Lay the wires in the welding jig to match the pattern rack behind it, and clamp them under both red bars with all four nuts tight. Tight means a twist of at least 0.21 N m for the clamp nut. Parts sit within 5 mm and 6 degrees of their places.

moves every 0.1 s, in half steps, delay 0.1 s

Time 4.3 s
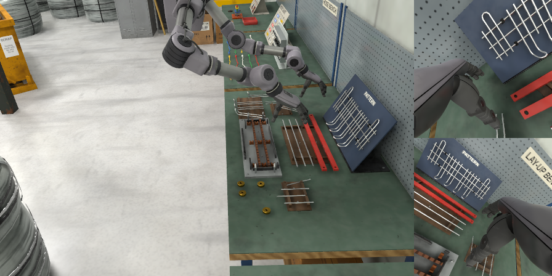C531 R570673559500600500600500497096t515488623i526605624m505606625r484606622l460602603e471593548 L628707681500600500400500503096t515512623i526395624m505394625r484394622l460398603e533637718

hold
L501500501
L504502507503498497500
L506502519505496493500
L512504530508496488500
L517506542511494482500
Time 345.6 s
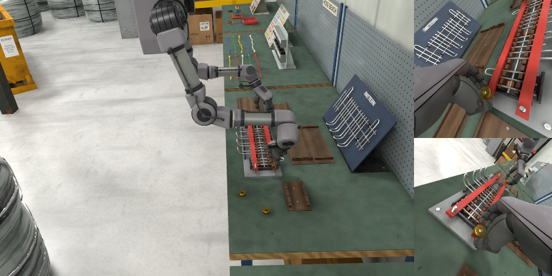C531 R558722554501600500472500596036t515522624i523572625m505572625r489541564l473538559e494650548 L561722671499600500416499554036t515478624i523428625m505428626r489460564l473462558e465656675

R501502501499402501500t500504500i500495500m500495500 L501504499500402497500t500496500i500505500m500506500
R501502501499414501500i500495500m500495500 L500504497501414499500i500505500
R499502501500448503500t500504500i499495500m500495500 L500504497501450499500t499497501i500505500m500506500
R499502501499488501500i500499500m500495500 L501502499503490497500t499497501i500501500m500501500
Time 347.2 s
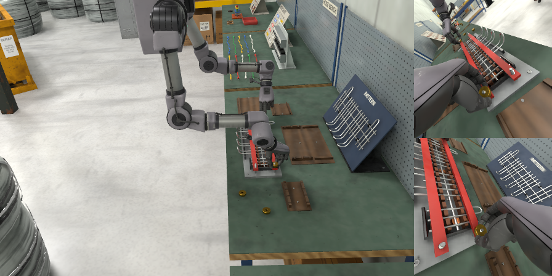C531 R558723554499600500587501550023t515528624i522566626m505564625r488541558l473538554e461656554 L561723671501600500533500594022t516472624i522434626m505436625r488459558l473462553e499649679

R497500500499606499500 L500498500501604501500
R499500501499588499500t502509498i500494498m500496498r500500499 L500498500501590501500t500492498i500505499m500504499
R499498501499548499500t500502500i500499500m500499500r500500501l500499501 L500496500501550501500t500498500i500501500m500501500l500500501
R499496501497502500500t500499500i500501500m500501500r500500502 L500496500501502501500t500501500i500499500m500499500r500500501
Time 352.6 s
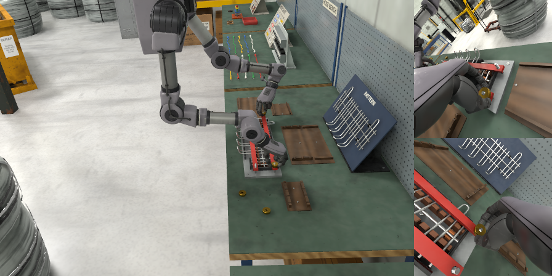C531 R557723554500600500599500515023t516528624i522568625m505564624r488543555l472540551e457656563 L561723671500600499565501576024t514474624i522436625m505435625r488457556l472459551e508645674

R500496503500490500500i500501500m500501500 L500496500500490500500i500499500m500499500
R500496503500464500500t500499500i500501500m500501500 L503494500501462499500t500500499i500499500m500499500
R500494503499432501500t500498500i500503500m500503500 L503494500503430500500t500502500i500497500m500497500
R499494501500414500500t500493500i501506500m500507500r500499503l500499502 L501496499500414500500t500506500i501492500m500493500r500501502l500501502
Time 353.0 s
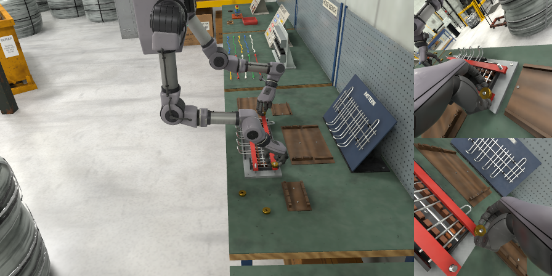C531 R557722555500600500594500535027t516526624i522569625m505566625r488543555l472540551e459656557 L561722671500600500548499588027t514475624i522433626m505433625r488457556l472459551e501648678

R500496503500412500500t499493500m500510500r500499505l500499504 L503496500500412500500t501508501i501490500m500492500r500502506l500501504
R500498500501410501500m500507501r500499506l500499505 L500498500500410500500t501505501i501493500m500494500r500502508l500501504
R501498499501408501500r500499505l500499505 L500500500499408499500r500502506l500501505
R502498496501410501500i500501500r500499505l500499504 L500500500499410499500r500501505
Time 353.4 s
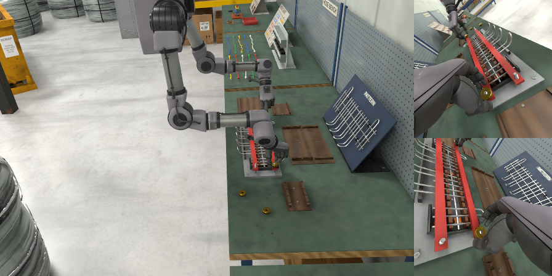C531 R557721555500600499554501584041t515519624i523575625m505576625r488542561l473539555e472655546 L562721671499600501485499599042t515482625i523424626m505425625r489459562l472461555e483654682

R500500497501410501500r500499504l500499504 L499500501499410499500l500501503
R501500499501410501500r500499503 L499500501500410497500l500501502
R500498500501410501500t500502500i500499500m500498500 L499502499500410497500t500497500i500502500m500501500l500501502
R500498500499412501500t500503500 L500502500501410499500t501496500
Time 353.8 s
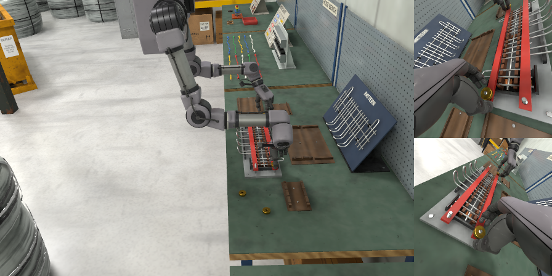C531 R557721555501600500491500600042t515519624i523575625m505576625r489540566l473538559e490651548 L561721671499600500427499569042t515482625i523424626m505425625r489460566l473462559e467656677

R501498499499416501500t500507499i500497500m500496499r500500499l500500499 L500500500501414499500t501491498i500504499m500504499r500500499l500500499
R501498501500444503500t500501500i500498500m500498500r500500501l500500501 L500498500500444497500t500499500i500502500m500502500r500500501l500501500
R501498501500476503500t500504500i500498500m500497500r500500499l500500499 L500500497500478497500
Rt500497500i500500501m500501500r500500501l500500501 L500500500r500500501l500500501
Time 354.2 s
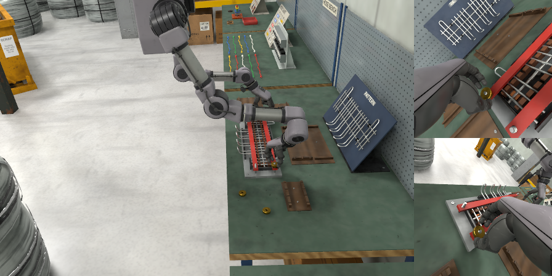C531 R558721555500600501445500583035t515523624i523573625m505572625r489540566l473538560e502647553 L561721671500600499403500526034t515476624i523427625m505427625r489460566l473463559e461656667

Rt500498500i500501500m500501500 Lt500502500
Ri500501500
Ri500500499
R499504499t500501500i500498500m500499500l500500499 L500504500t500499500i500501500m500501500
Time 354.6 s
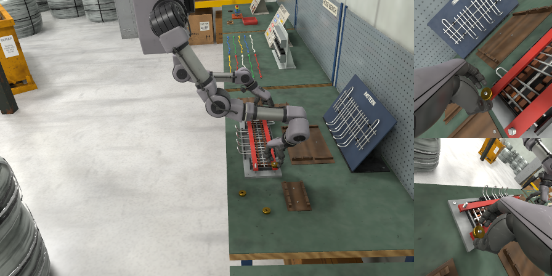C531 R558721555500600500444500583037t515521624i523573625m505573625r489540566l473538560e502647553 L561721671500600499403500525037t515479624i523427626m505427625r489460566l473462560e461656667

R499510499499500499500t500506499i500496499m500497499r500500499 L499508501503500500500
R497510497t500502500i500498500m500497500r500500499 L499510501t500496500i500504500m500503500
R499506499t500503500i500496500m500495500r500499500 Lt500495500i499506500m500505500
Rt500502501r500500501 Lt500495500i499506500m500505500
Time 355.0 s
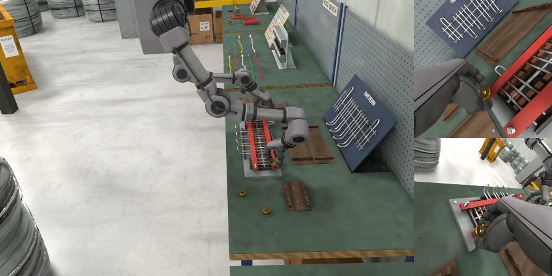C531 R557723554500600500444500583031t515524624i523570625m505570625r489540566l473538559e502647553 L561723671500600501403500525030t515476624i522431626m505430625r489460566l473462560e461656667

Ri500496500m500496500 Lt500495500i499506500m500505500
Rt500503500i500496500m500495500 Lt500495500i500501499m500505500
Rt500505500i500496500 Lt500500499m500505500
Rt500506499i500498500m500498499r500500499 Lt500493498i499507498m500503499r500500499
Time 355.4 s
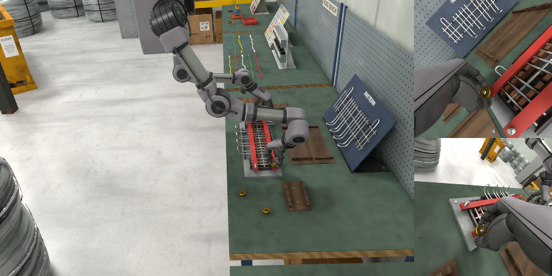C531 R557723554500600500444500583025t515526625i522566625m505566626r489540567l473538559e502647553 L561723671500600501403500525025t515473625i522432625m505435626r489460566l473462560e461656667

Rt502523493i499491497m500490496r500500497l500500499 Lt502477492i499516496m500510495r500500497l500500498
Rt504538483i499482493m500483491l500500497 Lt503467487i498520494m500515493
Rt505543478i498479491m500479489r500500497 Lr500500497l500500497
Rt504536484i499482494m500482492r500500497 Lt504469488r500500497
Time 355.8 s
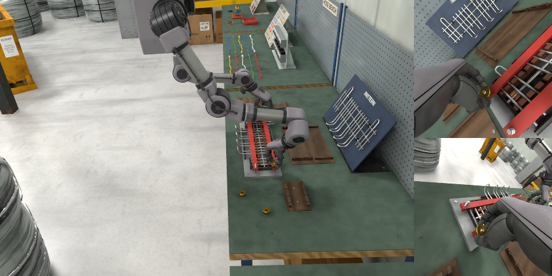C531 R557723554500600500444500583021t515529624i522565625m505565625r489540564l473538557e502647553 L561723671500600501403500525021t514471624i522434625m505436625r489460563l473462558e461656667

Rt503531488i499485495m500484494r500500497l500500498 Lr500500497l500500498
Rr500500497l500500498 Lr500500497l500500498
Rr500500497l500500498 Lr500500497l500500498
Rl500501498 Ll500500498
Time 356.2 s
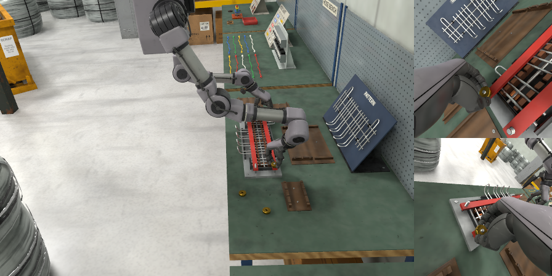C531 R557723554500600500444500583022t515529624i522565625m505565625r489540560l473538554e502647553 L561723671500600501403500525021t515471624i522434625m505436625r489460560l473462555e461656667

Rm500484493r500501497l500501498 Lr500499497l500499498
hold
L500500503l500499498
Rt503531487r500501499l500501498 Lr500499499l500499498
hold
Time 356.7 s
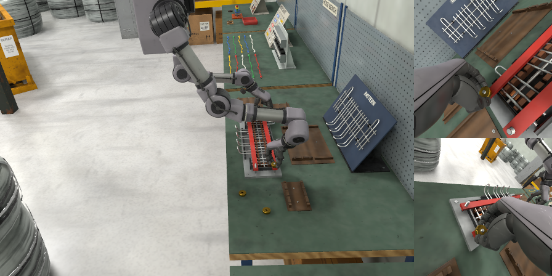C531 R557723554500600500444500583022t515529624i522565625m505565625r488542557l473539552e502647553 L561723671500600500403500525021t515471624i522434625m505436625r488459556l472461552e461656667

Lt505465485i498521493m500516493r500498499l500499499
Lt506461481i498523491m500518491
R500500503500502500500 L500498503500502500500t506458478i498525490m500520490
R500500503500512500500 L500498503500512500500
R500500503500524500500 L501498501500524500500t505462482i498524491m500518491
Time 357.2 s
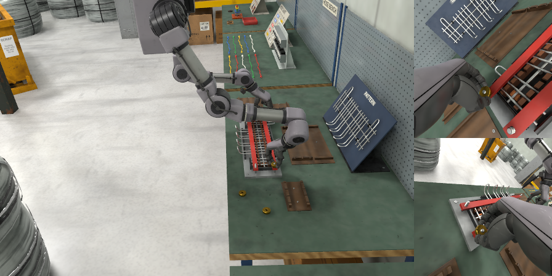C531 R557723554500600500447501585022t515529624i522565625m505565625r488542556l472539551e501647553 L561723671500600500404500529020t515470624i522434626m505436625r488457556l472460551e461656668

R499500501500530500500r500501499l500501500 L501498501500530500500t506459479i498526490m500520490
R500500500500530500500t504533486i499484495m500483492 L501500501500530500500m500519490
R501500501500530500500t506537483i499483494m500481491 L500500500500532500500
R501498501500530500500t508541480i498480493m500479490 L500498500500532500500t501459479
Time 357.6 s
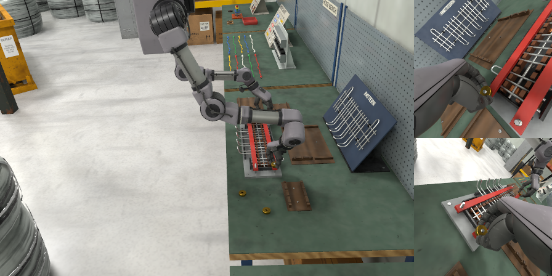C531 R557723554500600499467501594021t511529624i522564625m505565625r488543555l472540551e496649550 L561723671500600501413500549020t519470624i522434626m505437624r488457556l472460551e464656673

R501498501500524500500t510542478i498480492m500478489 L499498499500524500500
R501500501501516499500 L499500499499516501500
R503498500501512499500t513542478 L499500499499512501500
R503498500499510499500 L499498499500512500500
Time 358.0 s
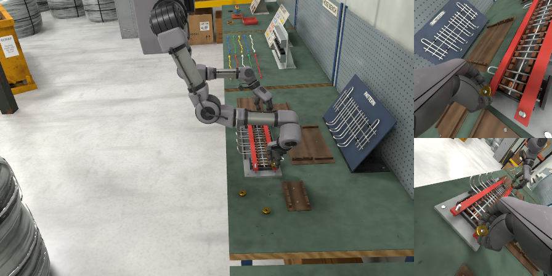C531 R557723554500600500480500598020t509529624i522563625m505565625r488543555l472540551e492651548 L561723671500600500420500560020t519470624i522434626m505437624r488457556l472460551e466656676

R504498502499510499500 L499498499500512500500t499459479m500518491
R503498500500512500500 L499500499501512501500
R503498500500512500500t514542478 L499500499501512501500
R503498500499512499500 L500498500500512500500
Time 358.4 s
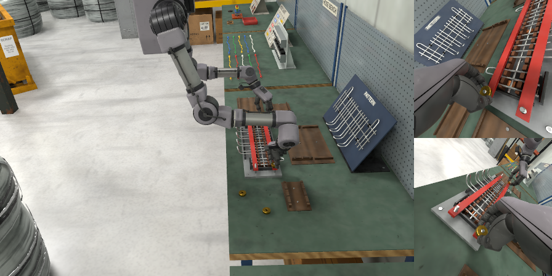C531 R557723554499600499487501599020t510529624i522564625m505565625r488543555l472540551e490651547 L561723671500600501425499566020t518470624i522434626m505437625r488457556l472460551e467656677

R503498500500512497500 L500498500499512501500
R503500500501512499500t515543478i498480492 L500500500499510501500
R500500500500498500500 L500500500500498500500t499459479
hold
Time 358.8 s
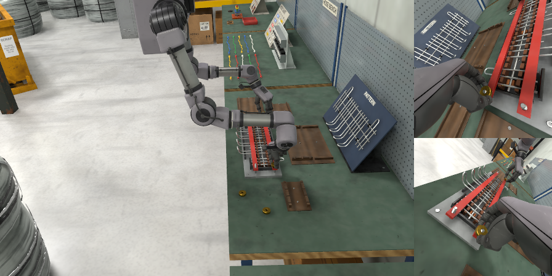C531 R557723554500600500490500600021t513529624i522564625m505565625r488543555l472540551e488652547 L561723671500600500427500568020t518470624i522434626m505437625r488457556l472460551e468656678

R500500500
hold
hold
R500498500500498500500t508532487i499485495m500484493 L500498500501498499500t499470488i499519494m500513494
R500498500500496500500t502510498i500496499m500495499 L500496500500496500500t499491498i500506499m500504499
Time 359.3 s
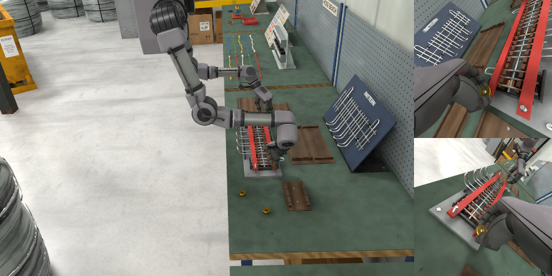C531 R557723554500600499488501599021t515529624i522564625m505565625r488543555l472540551e489651547 L561723671500600501425500567020t517470624i522434626m505437625r488457556l472460551e467656678

R500496500499496501500t499500500i500501500m500501500 L501496501500496500500t500501500i500499500m500499500
R500496500500494500500t500499500 L501496501500494500500
R501494499500488500500i500501500 L500494500500492500500t500500499
R501492499501482499500 L500492497500490500500t500500499i500500499m500500499
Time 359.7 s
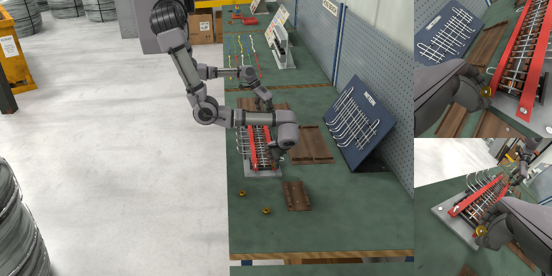C531 R557722554500600499482501598026t514526625i522566625m505567626r488543555l472540551e491651548 L561722671500600501422500563025t517473624i522431626m505434625r488457556l472460551e466656677

R503494500501480501500t500498499i500502499m500502499 L500494497500490500500t500503500i500498500m500498500
R500498500501480501500t500493500i501506500m500506500r500499503l500499502 L499498499500490500500t499507500i501494499m500493499r500501503l500501503
Rt500492500i501509500m500509500r500498506l501498505 L500500500t499510500i501492499m500490500r500502506l501502505
R500500500500496500500t501495500i501506500m500506500r500498508l501497506 Lt499507500i500495499r500502507l501502506
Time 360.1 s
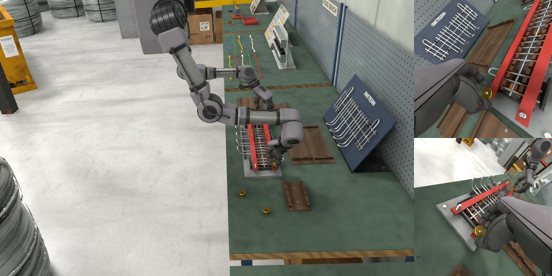C531 R557721554500600500469500595036t514521624i523572625m505572625r488542558l472539553e494650549 L562721671500600500418500558036t516479624i523427625m505428624r488458558l473461554e465656675

R500500500t500499500i500502500m500501500r500498506l500498505 Lt499503500i500498500r500502506l500501505
Rt500501500i500499500m500498500r500499504l500500504 Lm500499501r500501504
Rt500501500r500500503 Lr500500503l500500502
Rr500500502l500500502 Lr500500502
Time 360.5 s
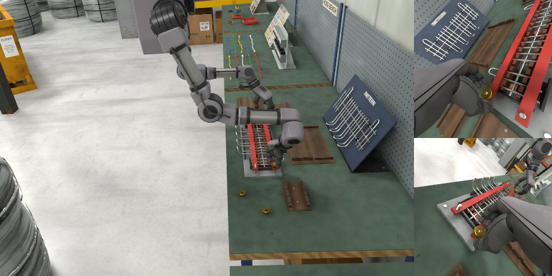C531 R557721554500600500469500595038t515520624i523574625m505573625r489540565l473538559e495650549 L561721671500600501418500558043t515482624i523424625m505424625r489460565l473462559e465656675

R500502500t500501500i500498500m500499500
R500506500t501505499i500499500m500498499 L500500500500498500500
R500508500t500501500m500499500
Rt500503500i500497500m500496500
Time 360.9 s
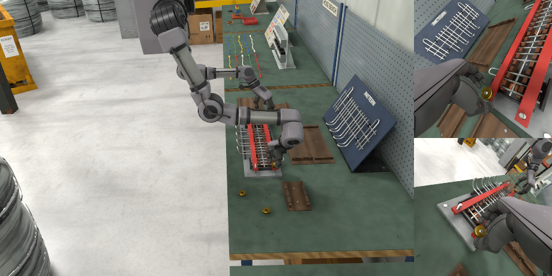C531 R557722554500600500469500595034t515523624i523572625m505572625r489540566l473537560e495649549 L561721671500600501418500557043t515482624i523424625m505424626r489460566l473462559e465656675

Rt500503501
R500500500i500497500m500496500
Rt500504500i500497500m500496500
Rt500505500i500497501m500496501
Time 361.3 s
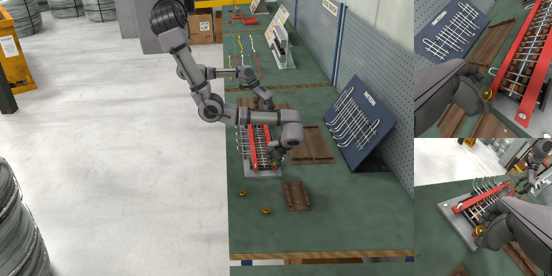C531 R557723554500600500469500595028t515526625i522569625m505568625r489540566l473537560e495649549 L561721671500600501418500557043t515482624i523424625m505424626r489460566l473462559e465656675

Rt500502500i500497501m500496501
Rt500500499i500496500m500501500
Ri499494500
Rt500506499i500496499m500495498
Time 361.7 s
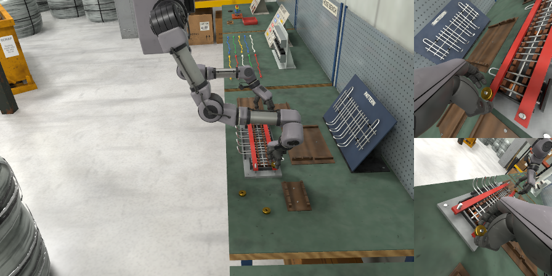C531 R557723554500600500469500595026t515526624i522566626m505567626r489540566l473537560e495650549 L561721671500600501418500557043t515482624i523424625m505424626r489460566l473462559e465656675

Rt502524493i499489496m500487495r500500498l500500498
Rt504535487i499484494m500482493r500500497
Ri499484494l500500497
Rr500500497
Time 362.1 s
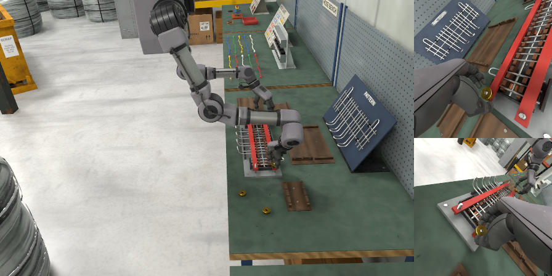C531 R557723554500600500469500595021t515528624i522564625m505565625r489540563l473537558e495650549 L561721671500600501418500557043t515482624i523424625m505424626r489460566l473462559e465656675

Rt504535485i499482494m500482492r500500497l500500498
Rt504539482i498480493m500480491l500500498
Rt505542479i498478492m500478490r500500497l500500498
Rt505543478i498477491m500478489l500500498
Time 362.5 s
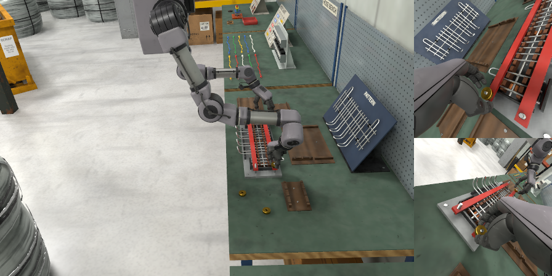C531 R557723554500600500469500595021t515529624i522564625m505565625r489540560l473537555e495650549 L561721671500600501418500557043t515482624i523424625m505424626r489460566l473462559e465656675

Rr500501497l500501498
R500500500500508500500l500501498
R500498500500514500500
R500498500500518500500r500501499l500501498
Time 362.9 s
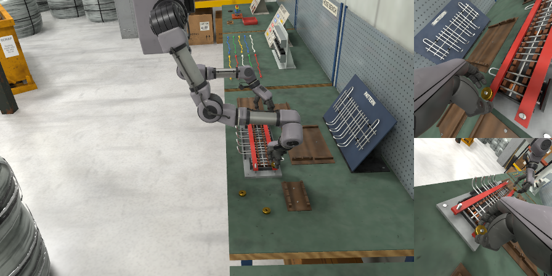C531 R557723554500600500474500597021t514529624i522564625m505565625r488541557l473538553e493650548 L561721671500600501418500557043t515482624i523424625m505424626r489460566l473462559e465656675

R501500501500518500500
R501500501500518500500
R501498501500520500500t509543478i498478491m500477489r500501499l500501499
R503498500499520499500
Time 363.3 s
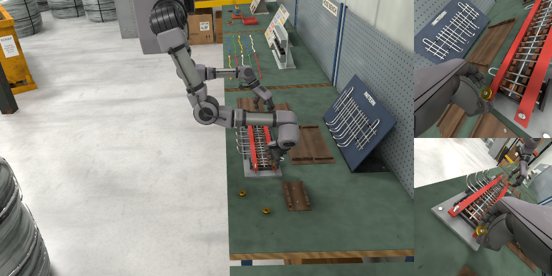C531 R557723554499600500488500599020t511529624i522563625m505565625r488542557l472539551e490651547 L561721671500600500418500557043t515482624i523424625m505424626r489460566l473462559e465656675

R503498500499518499500
R503500500500520500500
R504498499501520499500
R504498499501516499500t513543477m500477488
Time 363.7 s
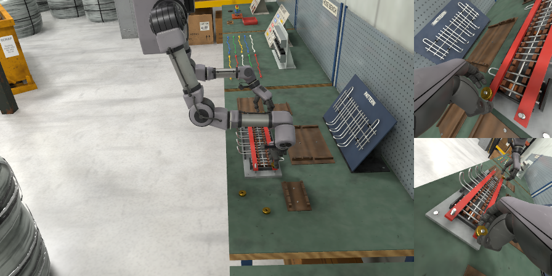C531 R557723554499600500501500600020t509529624i522563625m505565626r488543556l472540551e485652546 L561721671500600501418500557043t515482624i523424625m505424626r489460566l473462559e465656675

R504498499499510499500
R506498500499508499500t515543477
R503500500500500500500
hold
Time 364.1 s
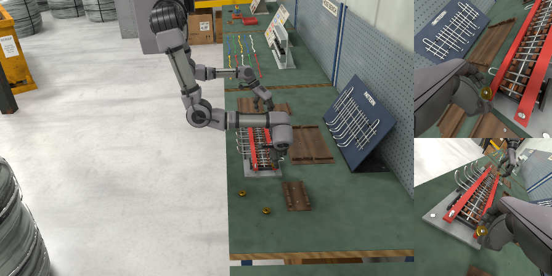C531 R557723554500600500505500600020t510529624i522563625m505565626r488543556l472540551e484653546 L561721671500600501418500557043t515482624i523424625m505424626r489460566l473462559e465656675

Rt516543477m500476488
hold
hold
Rt513541480i498481492m500479489
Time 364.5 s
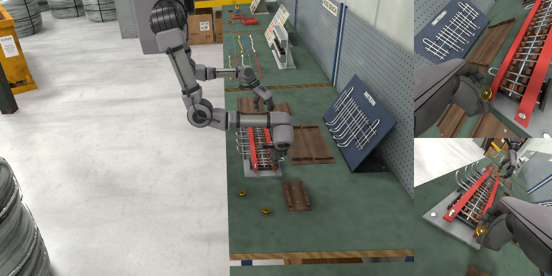C531 R557723554500600500504500600020t513529624i522563625m505565625r488543556l472540551e485652546 L561721671500600501418500557043t515482624i523424625m505424626r489460566l473462559e465656675

Rt505520494i499491497m500490496
Rt499500500i500499500m500500501
Rt499499500i500501500m500501500
hold
Rt500500499m500500499
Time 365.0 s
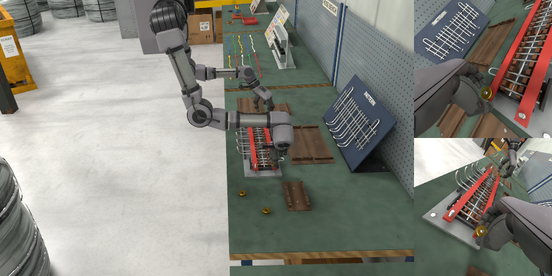C531 R557723554500600500505500600025t512526624i522566625m505567626r488543556l472540551e485652546 L561721671500600501418500557043t515482624i523424625m505424626r489460566l473462559e465656675

R499500499t500499500i500501500m500501500
Rt500495500i500505500m500505500r500499502l500499501
Rt502492500i501510500m500509500r500499505l500499504
R500500500t502492500i501511500m500510499r500499505l500499505
Rt502496500i501506500m500505500r500499506l500500506
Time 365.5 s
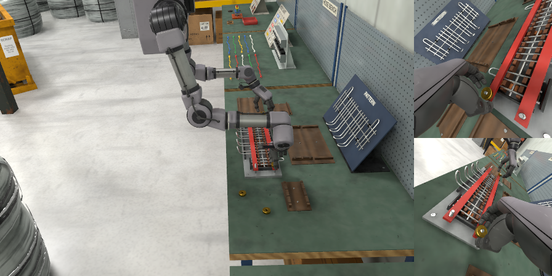C531 R557722554500600500505500600038t513521624i523573625m505574626r488542559l473539553e484653546 L561721671500600501418500557043t515482624i523424625m505424626r489460566l473462559e465656675

Ri500501500m500501500r500499505l500499505
Rt501500500m500498500r500499504
Rl500499502
Ri500499500r500500501
